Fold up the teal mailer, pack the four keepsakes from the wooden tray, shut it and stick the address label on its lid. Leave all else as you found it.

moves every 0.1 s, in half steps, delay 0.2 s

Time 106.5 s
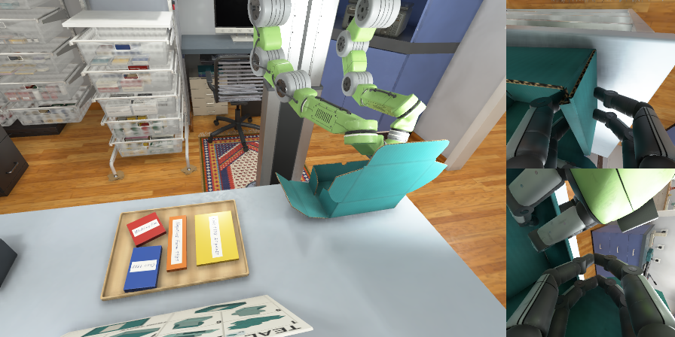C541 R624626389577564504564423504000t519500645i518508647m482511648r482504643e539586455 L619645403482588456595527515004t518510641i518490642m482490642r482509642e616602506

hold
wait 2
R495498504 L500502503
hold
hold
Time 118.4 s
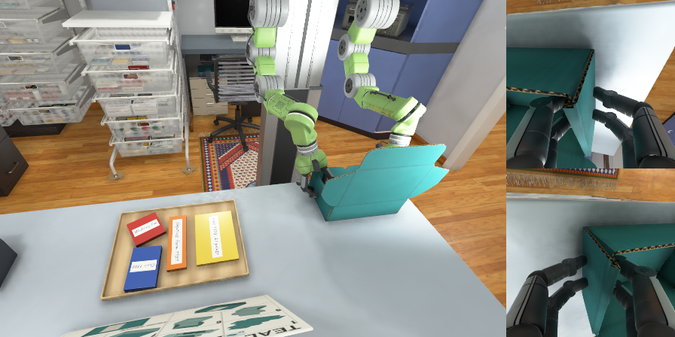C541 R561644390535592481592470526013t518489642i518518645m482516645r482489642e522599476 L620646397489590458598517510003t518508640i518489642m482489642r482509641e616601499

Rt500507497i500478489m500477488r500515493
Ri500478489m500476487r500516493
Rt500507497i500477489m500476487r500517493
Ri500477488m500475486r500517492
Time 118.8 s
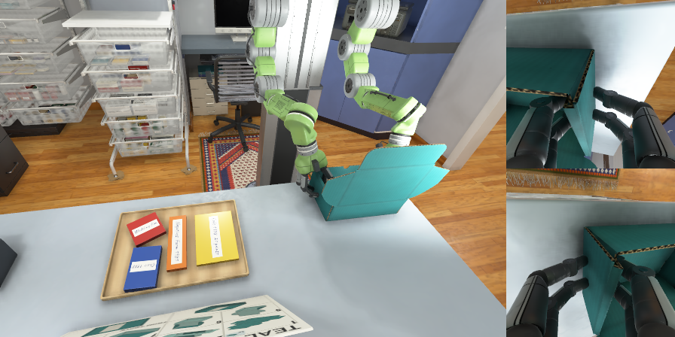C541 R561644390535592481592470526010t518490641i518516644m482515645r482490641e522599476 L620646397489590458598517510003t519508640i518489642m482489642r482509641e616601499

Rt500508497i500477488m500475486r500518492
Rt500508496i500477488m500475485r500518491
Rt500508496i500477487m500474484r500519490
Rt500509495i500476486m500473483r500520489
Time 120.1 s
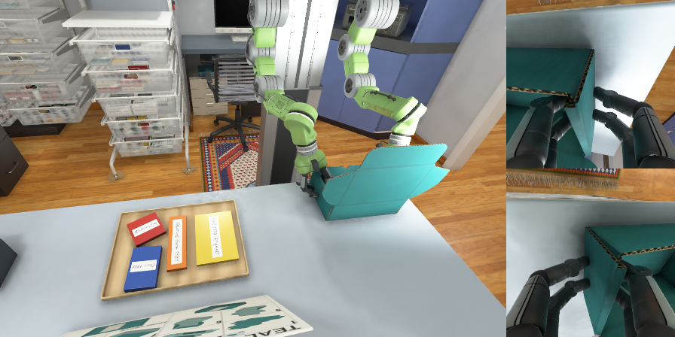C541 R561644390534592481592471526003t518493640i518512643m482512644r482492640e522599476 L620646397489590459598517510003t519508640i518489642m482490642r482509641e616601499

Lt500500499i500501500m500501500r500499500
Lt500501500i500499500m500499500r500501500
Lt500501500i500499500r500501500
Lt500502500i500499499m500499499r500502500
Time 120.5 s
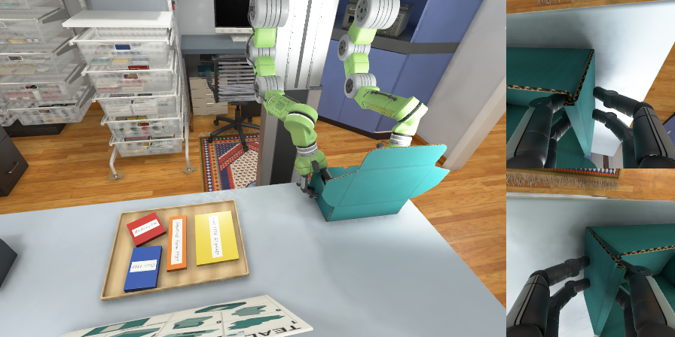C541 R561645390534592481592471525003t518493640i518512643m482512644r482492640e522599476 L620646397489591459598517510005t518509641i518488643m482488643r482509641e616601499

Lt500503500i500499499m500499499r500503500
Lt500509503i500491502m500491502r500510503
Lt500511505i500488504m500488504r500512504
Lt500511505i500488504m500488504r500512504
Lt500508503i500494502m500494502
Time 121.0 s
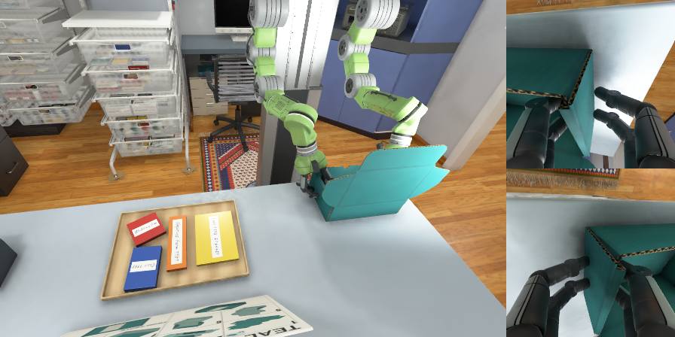C541 R561645390534592481592471525003t518493640i518512643m482512644r482492641e522599476 L620646397489591459598517510014t518514641i518484643m482484643r482513642e616601499

Lr500505501
Ri500475485
L500480503507500499500t500501500
L500448503517498499500t500501500
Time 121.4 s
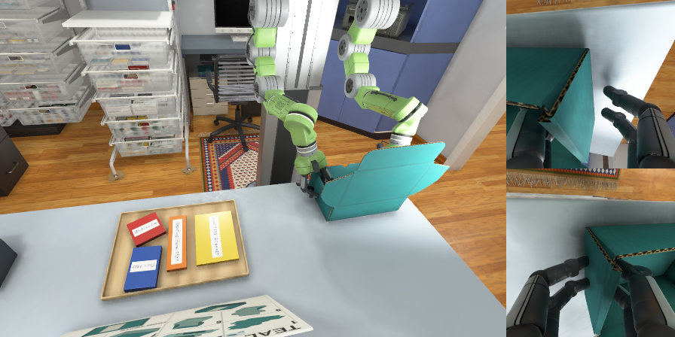C541 R561645390534592481592471526003t518492641i518512643m482511643r482492641e522599476 L621646397489591459598517510036t518525646i518473646m482473647r482524646e616601499

L499426498523498500500
Re500508497 L499418496526498500500
L489424489521498504500e505448435
L468432479511496514500e505458445
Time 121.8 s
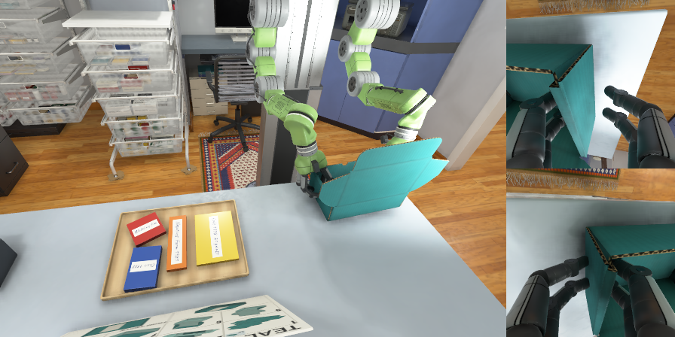C541 R561645390535592481592471526003t518492641i518511642m482511643r482492641e522599476 L621639398489593466598516512037t518527647i518473646m482473647r482526646e617596493

L445448469504494528500t500498500i500503500m500503500r500498500
L432462462501494537500t500491497i500513496m500514496r500488497
L425478457498494542500t500499500i500505500m500505500r500496501
Rt501512493i500477486m500474482r500526485 L417492453496494547500t500498499i500503501m500503501r500497501
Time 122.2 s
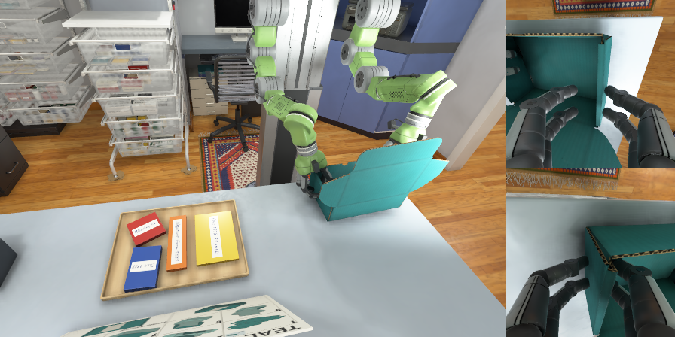C541 R561645390535592481592471526003t518492641i518511642m482511643r482492641e522599476 L614623394481595476596523517037t518527647i518474646m482474647r482526646e618587483

Rt500515492i500476485m500476484 L407508453497492551500t500500499i500501502m500501502r500499502
L397516454496492554500t501494500i500504501m500504501r500495501
L389522460496490557500t502482504i500505500m500505500r500495500
L382524466497490561500t503471509i500505500m500505500r500494500
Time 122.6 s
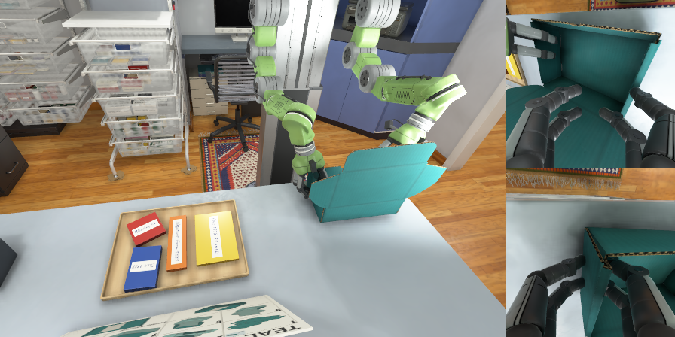C541 R558645390533592480593472524004t519488642i518507642m482504641r482484642e521600477 L601619385459588475586546520074t517570643i518480647m482480647r482520647e619584475

Rt500522489i500482487m500484488r500537482 L370528467496488559500t504467513i500505500m500506500r500494500
L362530466495488552500t506465521i500505500m500505500r500494500
Rt500520490i500481488m500478485r500531483 L398526471495490529500t501504502i500505500m500506500r500494500
L410514476i500505500m500506500r500494500
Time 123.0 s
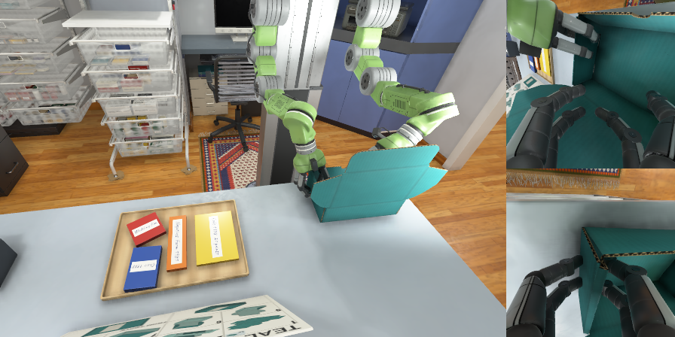C541 R560644390533592480593472525003t518485643i518504640m482504640r482484643e522600477 L582621378437574475570568523067t517569645i518486647m482486647r482514647e617586470

L435508485i500505500m500506500r500494500
L471504495i500506500m500505500
Lt500486501i500507497m500507496r500492496
Lt500471502i500520489m500521488r500478488
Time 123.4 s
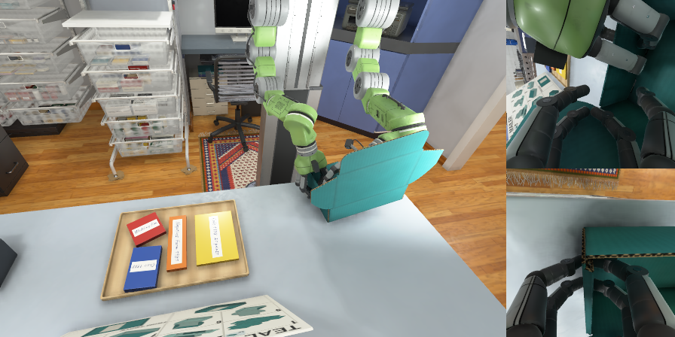C541 R561644389535592481592471526003t518486643i518505639m482504639r482485644e522600476 L563625372430566472561575525065t518573647i518491647m482493647r482507647e612588467

Lt500488499i500501500m500502499r500497499
Lt500493498
Lt500495498
L501502502t500491499r500498499
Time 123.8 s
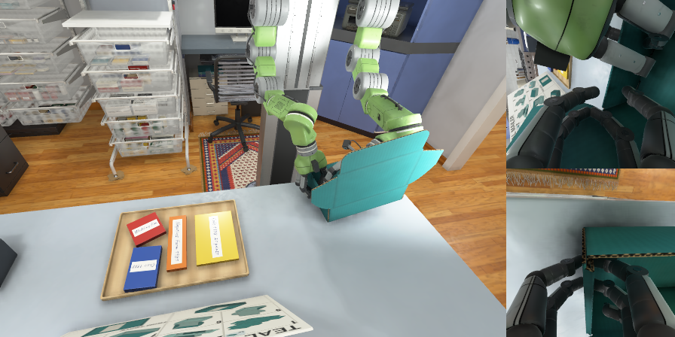C541 R561644390535592481592471526003t518486643i518505639m482504639r482485644e522600476 L562625372430565471560576524030t518551648i518505641m482494646r482506647e611589468

Lt500492500
Lt500494500
Lt500495500
Lt500495500
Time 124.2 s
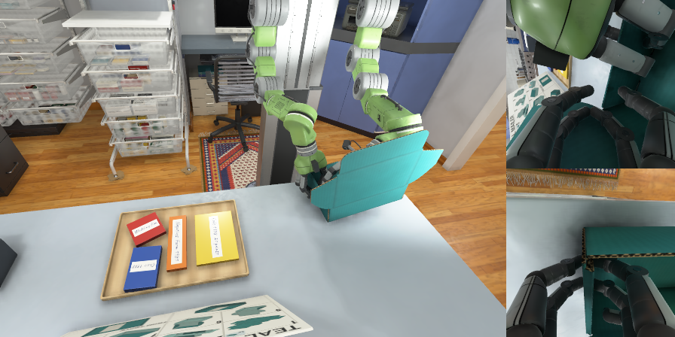C541 R561644390535592481592471526003t518486643i518505639m482504639r482485644e522600476 L562625372429565471560576524032t518545646i518497646m482493647r482507647e612589468

Lt500495500
Lt500495500
Ri500481490 Lt500495500
Lt500495500
Lt500495500
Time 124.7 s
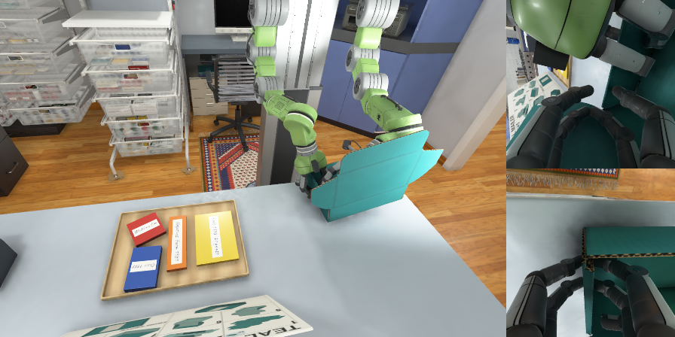C541 R561644390535592481592471526003t518486643i518505639m482504639r482485644e522600476 L562625372429565471560576524024t518537646i518497646m482493647r482507647e612589468

L501498502t500490500i500479500m500483499r500518499
L500490500t500496500i500474500m500478499r500522499
R501502502500500500500 L500484497i500478500m500480500
R502502503499500506500 L500486497r500511500
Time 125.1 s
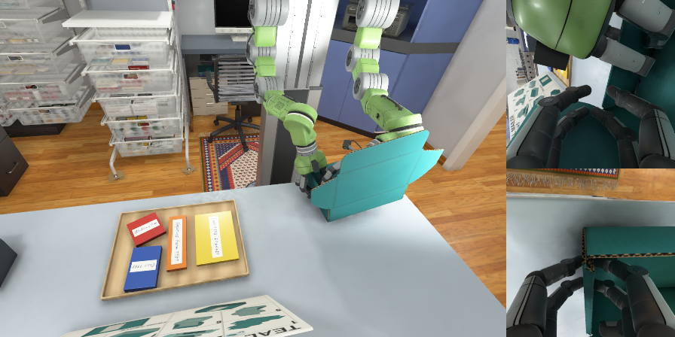C541 R561644390535592481592471526003t518486643i518505639m482504639r482485644e522600476 L562625372429565471560576524021t518530647i518493646m482491647r482509647e612589468

R502502503499500511500 Lt500496500i500505500m500505500r500495500
R502502503497500515500 L500498500t500495500i500505500m500505500r500495500
R502502503497500515500 Lt500495500i500505500m500505500r500495500
R501502502497500512500 Lt500495500i500505500m500505500r500495500
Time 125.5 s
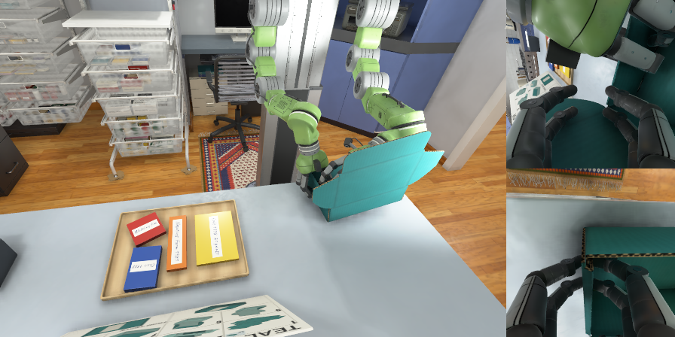C541 R561644390531593481593474526003t518486643i518505639m482504639r482485644e522599476 L562622371430565471560576524039t518528647i518473647m482473647r482527647e612588467

R500502500499500511500 Lt500495500i500505500m500505500r500495500
Lt500495500i500505500m500505500r500495500
R498502501500500503500 Lt500495500i500505500m500505500r500495500
Lt500495500i500505500m500505500r500495500
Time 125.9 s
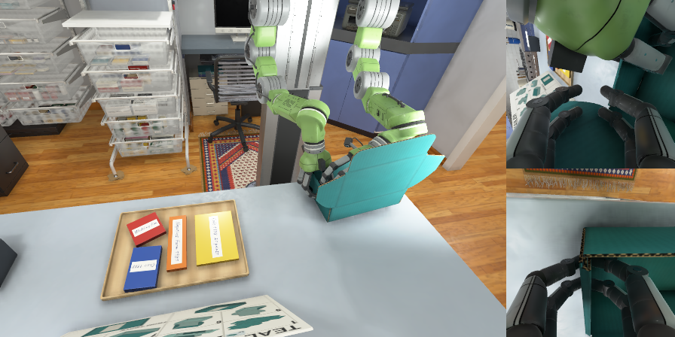C541 R561644390521596479595485526003t518486643i518505639m482504639r482485644e524599476 L562622371429565471560576524023t518520647i518481647m482481647r482519647e611587467

Lt500495500i500505500m500505500r500495500
Lt500495500i500505500m500505500r500495500
Lt500495500i500505500m500505500r500495500
Lt500495500i500505500m500505500r500495500
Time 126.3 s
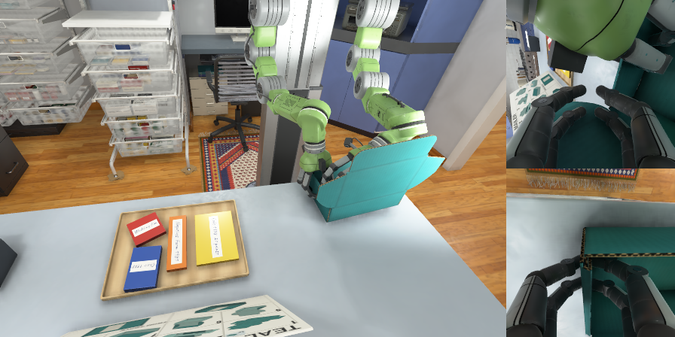C541 R561644390520596479595486526003t518486643i518505640m482504639r482485644e524599475 L562622371429565471560576524011t518514647i518487647m482487647r482513647e611587467

Lt500495500i500505500m500506500r500495500
R501504502 L500504503t500495500i500505500m500506500r500495500
R501504502498500504500 L497516505t500499499i500502499m500502499r500498499
R502506503498500507500 L495530507t500491495i500514493m500514493r500486493
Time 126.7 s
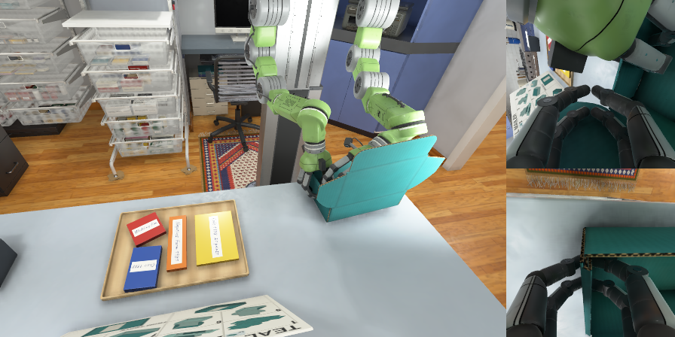C541 R561644390520596479595486526003t518486643i518505640m482504639r482485644e524599475 L562622371429565471560576524000t518507647i518492647m482493647r482508647e611587467

R502506503499500508500 L492538506t500480489i500528483m500528483r500471483
R501508502499500508500 L491536505501500502500t500472482i500539471m500539470r500461471
L494528505t500472482i500539470m500540469r500460470
L498522504
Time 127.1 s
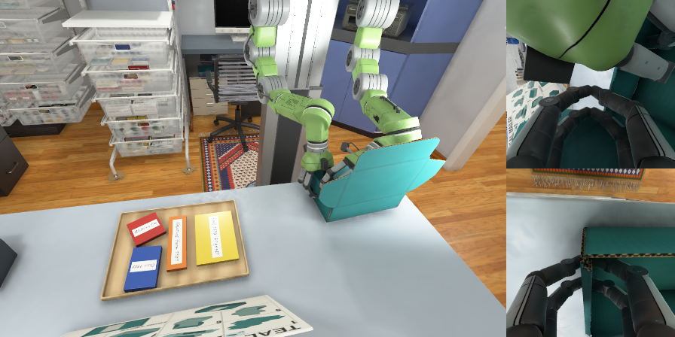C541 R561645390515596478596491527003t518486643i518505640m482504639r482485644e524599475 L561628372429565471560576524000t518505645i518495646m482495646r482505646e611589468

L500522503
R500510503501500502500t501518491i500482490r500531482 L500528503
R500512503 L502532503
L502536503r500466473
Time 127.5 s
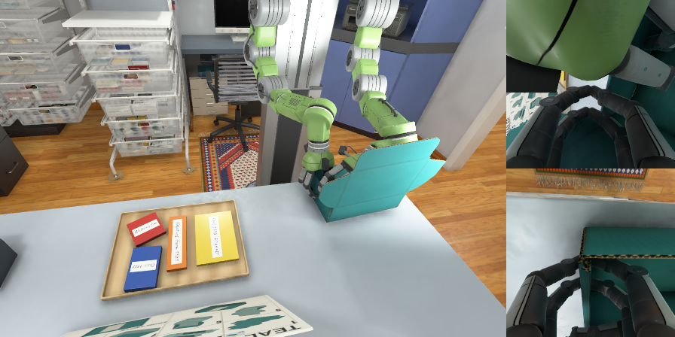C541 R561645390514596477596493527003t518486643i518505639m482504639r482485644e525599475 L561630372429564470559577524000t518504645i518495645m482493647r482501645e611590468

R500514503501500502500 L501540502i500540470m500545466r500468475
R500518503 L500546503
L500550503
R500520503 L502552503i500542469
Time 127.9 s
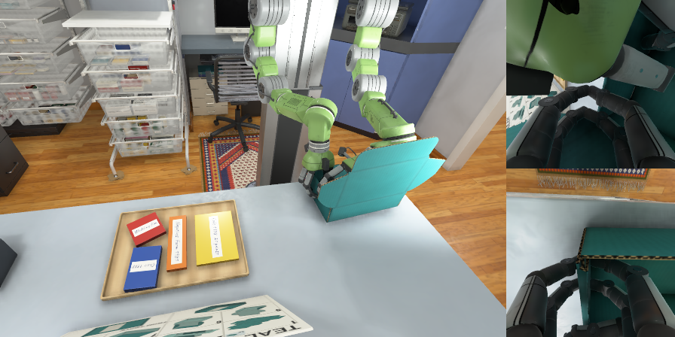C541 R561645390513596477596494526003t519486643i518505639m482504639r482485644e525599475 L561631372429563470559577524000t518502644i518493646m482490648r482497642e611591467

L502554503
R502518503 L504556505
L505560503m500547465r500471476
L505562503
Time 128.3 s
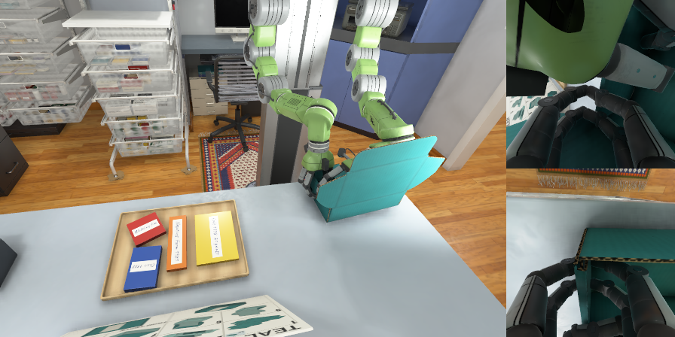C541 R561645390512596476596494526003t519486643i518506640m482504639r482485643e525599475 L561632372429563469559578523000t519499643i518491647m482489648r482496642e611591467

Li500544468
Ri500481489m500477484r500531482 Lt500480486
hold
hold
Rt500515493i500486493m500482489r500528485 L502546503t499482488i500542471m500546468r500475480
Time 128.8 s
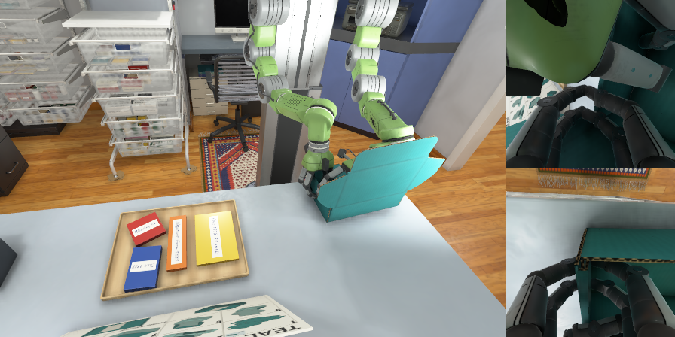C541 R561645390512596476596494526003t518487643i518506640m482504639r482485643e525599474 L561633372429563469559578523000t519498642i518490647m482488649r482495642e611592468

Rt500511495i500491496m500487492r500523488 L502534503t499485491i500538477m500542474r500479485
Rt500508497i500494498m500490495r500519491 L501520502504502499500t499488492i500534480m500538477r500482487
Rt500506498i500495498m500492496r500516493 L498504501t500489493i500531482m500535480r500485489
Rt500504499i500496499r500513495 L496488501t500489494i500529485m500533482r500486491
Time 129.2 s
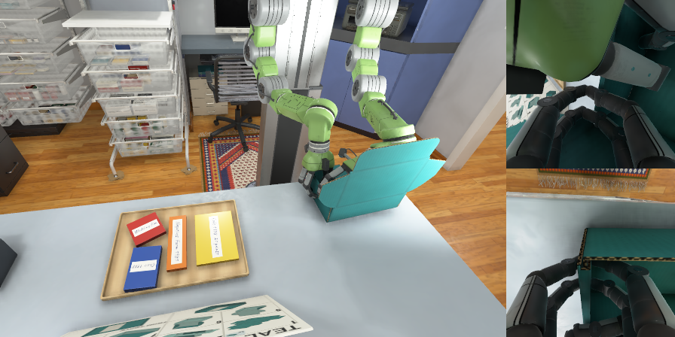C541 R561645390512596476596494526004t518487643i518507641m482505640r482486643e525599475 L562632372429564470559577524000t519499644i518491647m482488649r482496642e611591468

Rt500503499i500496499r500511495 L497472502t500488493i500526486m500530483r500486491
Rt500502499i500497499r500510496 L509454505t500487493i500524487m500528484r500486492
Rt500502500m500491496r500509497 L527448512t500487493i500523488m500527485
R498514504t500501500i500498499r500508498 L557456527499502496500t500488494i500522489m500527486r500487493
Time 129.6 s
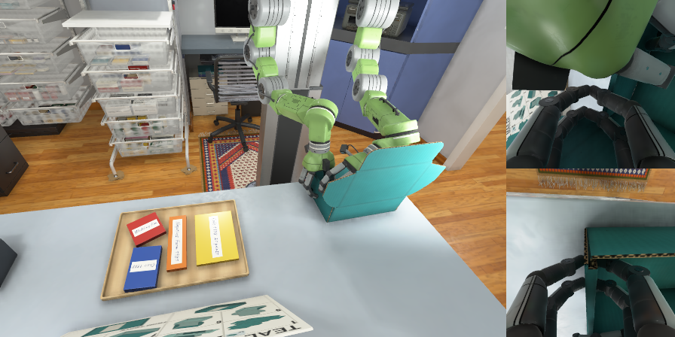C541 R561645390512597477596494527005t518487643i518508641m482507640r482487642e525599475 L561629372429564471559577525000t518503645i518494646m482490648r482498643e611590468

R498512504m500492497 L582474540500502490500m500526486
R500510503r500507498 L593482547498504481500t500493496i500516492m500520490r500493497
L594482548497506474500t500499499i500506497m500510495r500502501
L600486546498506471500t500509501i500493500m500496498r500514504
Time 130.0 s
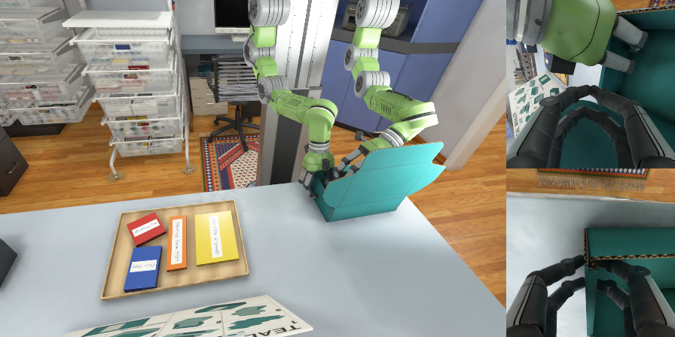C541 R561645390513596477596494527006t518486643i518509641m482507640r482486642e525599475 L572620377431566471562575524000t518504646i518494647m482490648r482499643e615589472

Ri500498500 L605492547499506470500t500504501i500497500m500501498r500509504
Rr500506499 L607494548498506468500t500508501i500492500m500494499r500511502
L605494550498506468500t500502500i500497500m500497500r500504500
Rt501501500i500498499 L604494548498506468500t500507500i500492500m500492500r500508500
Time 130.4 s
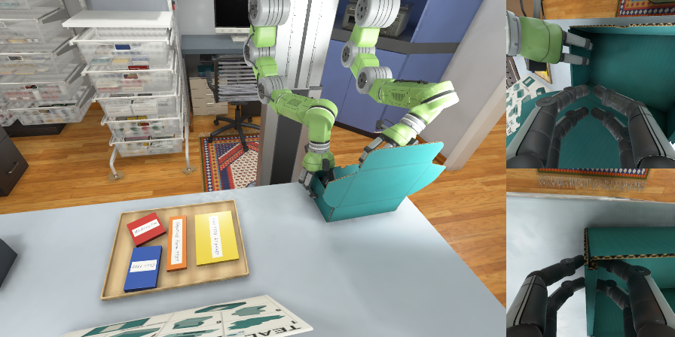C541 R561645390513596477596494527007t518486643i518509642m482507640r482486642e525599475 L595617388445579471577561519004t518510647i518490646m482490646r482509647e619587479

L603492544501506469500t500502500i500498500m500498500r500502500
L602494542501504469500t500507500i500493500m500494500r500507500
L601498541500504467500t500502500i500498500m500498500r500503500
L602504539500504467500t500507500i500492500m500493500r500508500
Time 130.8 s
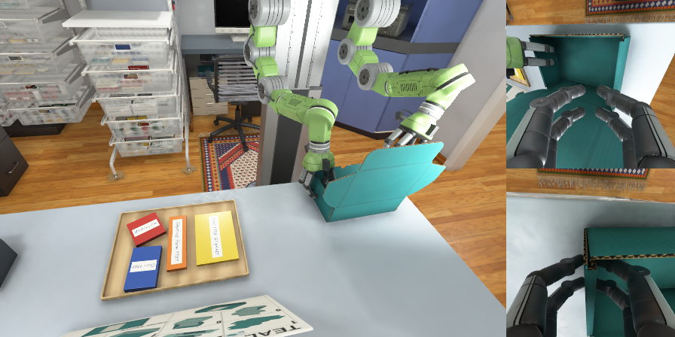C541 R561645390513596477596494527007t519486644i518509642m482507640r482486643e525599475 L617615397462588471589543515015t518516647i518485646m482484646r482515647e621586485

L604506538501504469500t500509500i500490500m500490500r500510500
L605506537501504479500
Ri500498499 L597508533500502487500i500495500r500505500
L564506521
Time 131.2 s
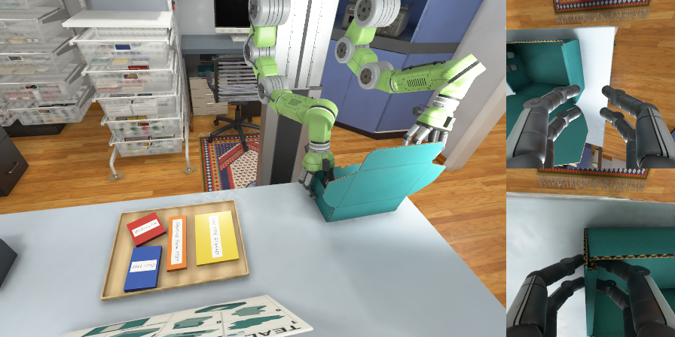C541 R561645390513596477596494527007t519486644i518509641m482507640r482486643e525599475 L636615404479593471596526513029t518523647i518478646m482478646r482522647e623586489

L525504509502500496500
Rr500506498
Rm500492496
hold
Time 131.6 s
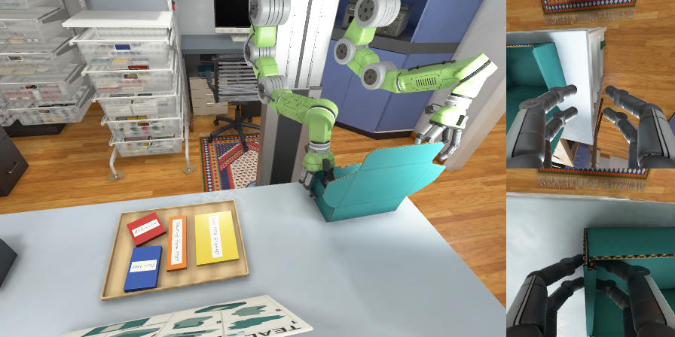C541 R561645390512596477596494527007t519485644i518508641m482507640r482486643e525599475 L650616408483594472597521512039t518527647i518473646m482473646r482527647e626586489

hold
Rr500505499
Rt499501500i500497499 L497502500
hold
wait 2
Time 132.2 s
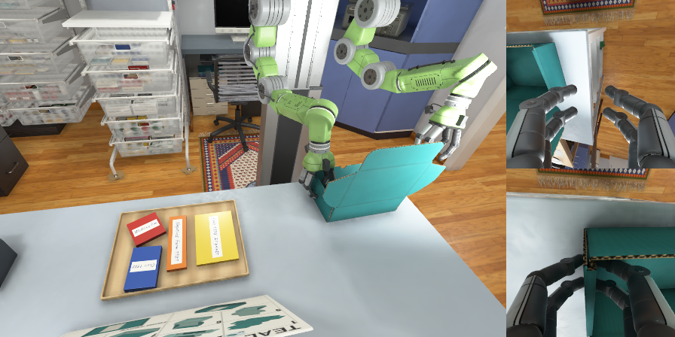C541 R561645390512596477596494527007t519485644i518508641m482507640r482485643e525599475 L650616408484595472597520512039t518527647i518473646m482472646r482527647e626586489

B501497500
R497508502 B506489500
B512476500
B518463500
B522453500
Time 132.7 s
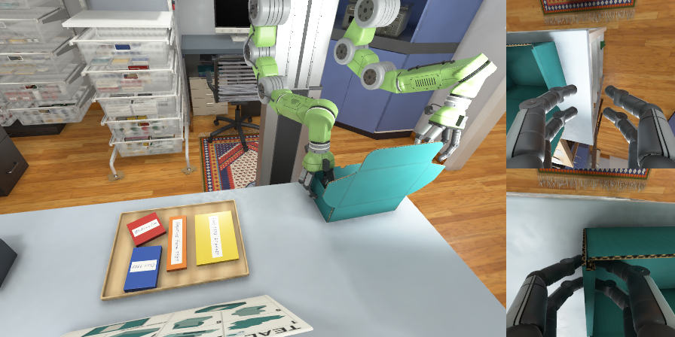C541 R561645389512596477596494527007t518485644i518508641m482507640r482485643e524599474 L649616407484594472597521512039t518527647i518473646m482472646r482527647e625586488

B526446499
B528443499
Rr500505499 B528442499
B526445500
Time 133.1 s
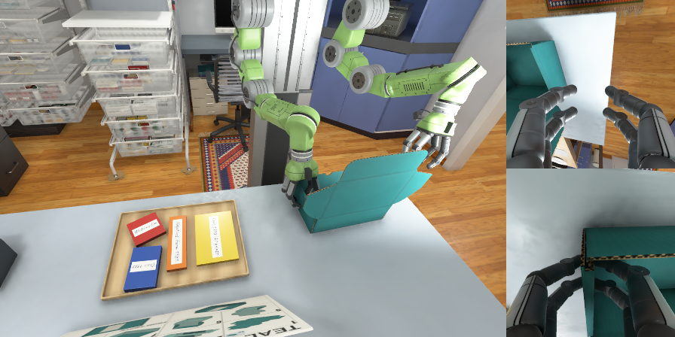C541 R544645377513596477596494527007t518485644i518508641m482507640r482485643e507599463 L632616395484595472597520512039t518527647i518473646m482472646r482527647e609586477

B523452500
B519461500
B513472500
Ri500498499 B507485500
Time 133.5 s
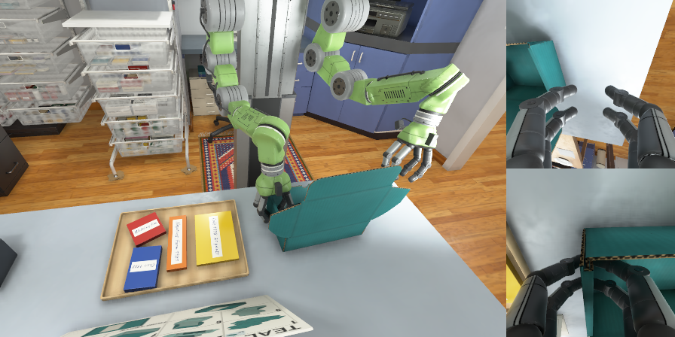C541 R525646364513596477596494527007t518485644i518508641m482507640r482485643e487599448 L613616382484595472597520512039t518527647i518473646m482472646r482527647e588586462

Rm500493497
hold
hold
hold
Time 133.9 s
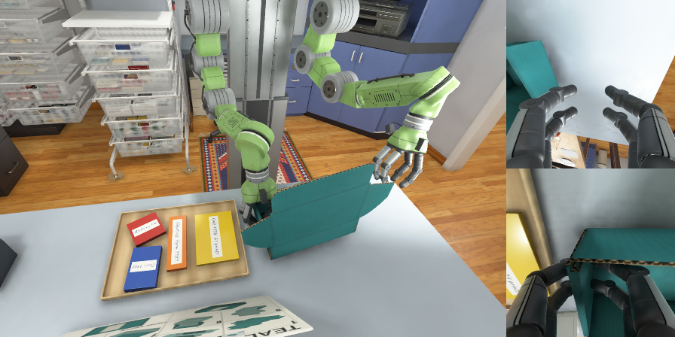C541 R515646357513596477596493527006t518485644i518507641m482505639r482485644e480599443 L603616375484595472597520512039t518527647i518473646m482472646r482527647e581586457

Rt501503499
hold
hold
Rt500502499
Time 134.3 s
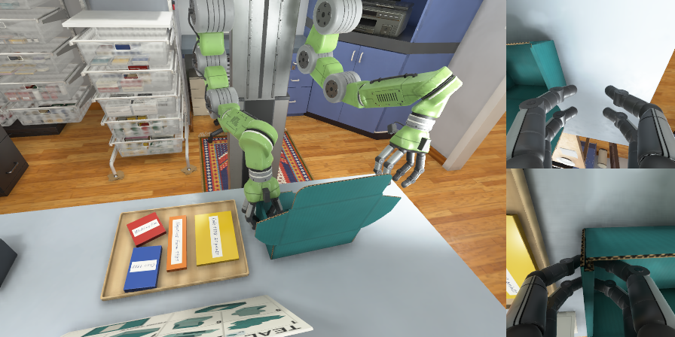C541 R517646358512597477596494527007t518485644i518507641m482506639r482485644e480599443 L605616376484595472597520512039t518527647i518473646m482472646r482527647e582586457

hold
hold
R498502501500500500500
hold
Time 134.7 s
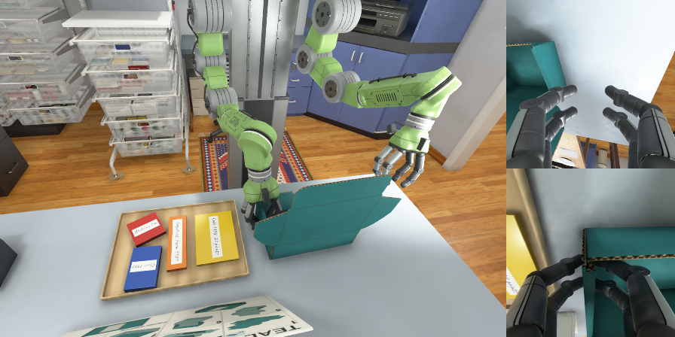C541 R516646358512597477596494527007t519485644i518508641m482506639r482485644e480599443 L605616376484595472597520512039t518527647i518473646m482472646r482527647e582586457

hold
hold
R498502501
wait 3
Rm500494497r500505499
Rt500501500i500499500m500497499r500502500
Rt500499500i500501500m500501500r500499500
hold
Rt500498500i500502500m500502500r500498500
Rt500497500i500503500m500502500r500498500
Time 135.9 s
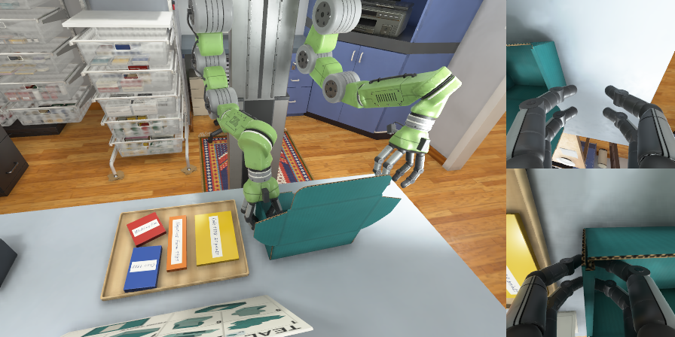C541 R516645358512597477596494527008t519484644i518508641m482507640r482484644e480599443 L605616376484595472597520512039t518527647i518473646m482472646r482527647e582586457

Rt500496500i500504500m500504500r500496500
Rt500493501i500512503m500512504r500492501
R500500503t500493502i500514505m500514506r500492502
Rt500494502i500513504m500513505r500493502
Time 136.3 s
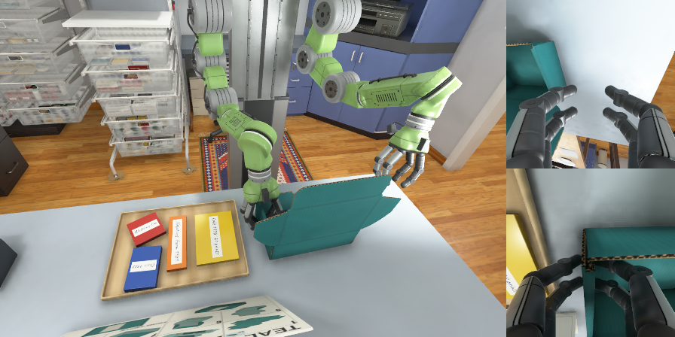C541 R516646358512597477596494527013t519482644i518510641m482509640r482482644e480599443 L605616376484595472597520512039t518527647i518473646m482472646r482527647e582586457

Rt500496501m500509503
Ri500504501
R498500501m500503501
R497476500503500498500r500499500
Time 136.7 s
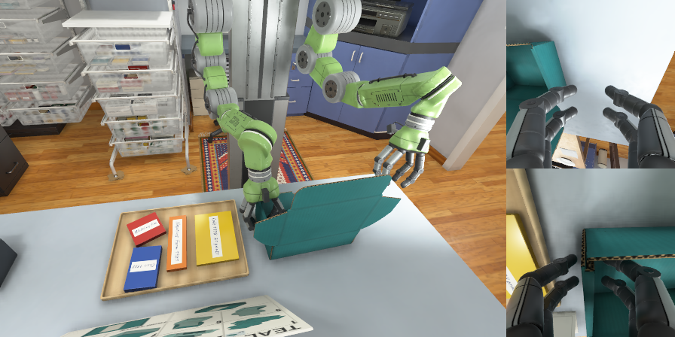C541 R516645358512597477596494526034t519474646i518524646m482523645r482474646e480599443 L605616376484595472597520512039t518527647i518473646m482472646r482527647e582586457

R494440499508500494500t500499500i500502500m500502500r500498500
R494414499512500493500t500497500i500504500m500503500r500497500
R494410502514500492500t500499500i500502500m500502500r500499500
R483430495512512493500t500494500i500506500m500506500r500494500
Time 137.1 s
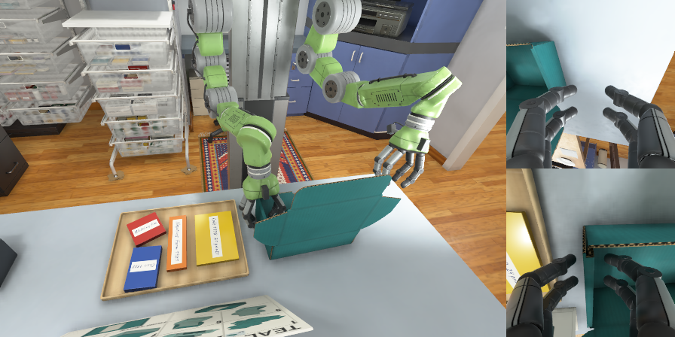C541 R516640358514597479596492526039t519472646i518527646m482527647r482472646e481597442 L605616376484595472597520512039t518527647i518473646m482472646r482527647e582586457

R464456483509532495500t500499500i500501500m500502500r500498500
R451482477509550495500t500494500i500506500m500507500r500493500
R449496477509562495500t500499500i500502500m500502500r500498500
R451502477509568498500t500493500i500507500m500507500r500493500
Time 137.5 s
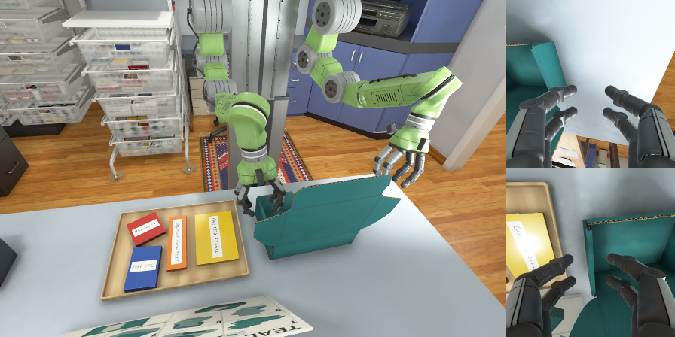C541 R513625357517597485598485516048t519468646i518532646m482532646r482468646e480588437 L605616376484595472597520512039t518527647i518473646m482472646r482527647e582586457

R453500479509568498500t500499500i500502500m500501500r500499500
R454500483509568498500t500494500i500506500m500506500r500494500
R450504486510568500500t500499500i500501500m500501500r500499500
R450506488513568500500t500493500i500507500m500507500r500493500
